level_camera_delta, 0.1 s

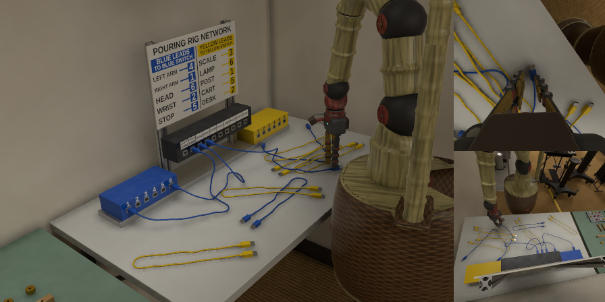R 338 829 1550, 0 100 -1, 15 -1 -99, 24. Base. Camera 864, -2 44 90, 100 6 0

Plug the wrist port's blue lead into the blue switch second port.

R499501503500500500500 B500500500
